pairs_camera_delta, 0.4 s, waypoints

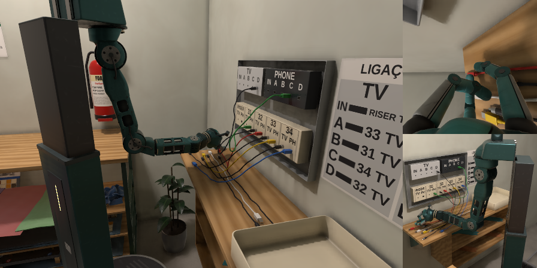R 110 60 1273, 52 33 79, -39 91 -13, 28, tips 0 30 106, 16 9 153, -16 9 153. Base. Camera 493, 1 -95 -30

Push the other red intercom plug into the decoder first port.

position x=-13 y=+4 z=+14 rotation rx=-3.0 ry=-22.9 rz=-7.1 grip=-1 thumb thumb_x=+0 thumb_y=+0 thumb_z=-1 index index_x=+0 index_y=+0 index_z=+0 middle middle_x=+0 middle_y=+0 middle_z=+0 | base forward=+0 left=+0 turn_left=+0.0
